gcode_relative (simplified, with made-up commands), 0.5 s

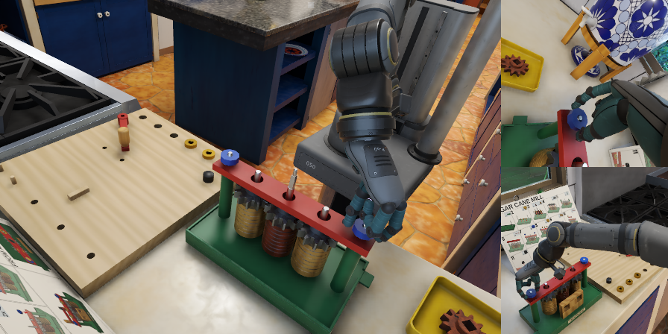R 503 204 162, 0 0 -100, 57 82 0, 9, tips -1 23 105, 27 53 105, 5 38 59. Base. Camera 846 267 471, -63 -48 -61, -67 74 11

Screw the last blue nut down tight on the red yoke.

G91 G1 X0.0 Y0.0 Z0.0 A0.0 B0.0 C0.0 S0.0
M100 (thumb) 9.3 3.8 -1.4
M100 (index) -5.4 -5.8 -2.1
